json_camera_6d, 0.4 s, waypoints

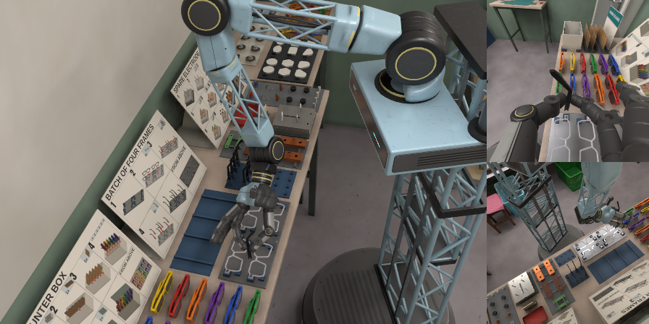R 16 234 1481, -19 97 -15, -96 -15 24, 3, tips 0 -14 176, 30 95 176, 0 13 178, -30 95 176. Camera 1390, -7 -70 -71
{"arm": {"position": [0.016, 0.234, 1.481], "rotation": [-0.214, -0.185, -0.959, -0.958, -0.150, 0.243], "gripper": 0.003, "thumb": [0.000, -0.014, 0.176], "index": [0.030, 0.095, 0.176], "middle": [0.000, 0.013, 0.178], "ring": [-0.030, 0.095, 0.176]}}

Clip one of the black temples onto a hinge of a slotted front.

{"arm": {"position": [0.019, 0.269, 1.516], "rotation": [-0.214, -0.185, -0.959, -0.958, -0.154, 0.244], "gripper": 0.000, "thumb": [0.000, -0.004, 0.172], "index": [0.030, 0.095, 0.176], "middle": [0.000, -0.003, 0.171], "ring": [-0.030, 0.095, 0.176]}}
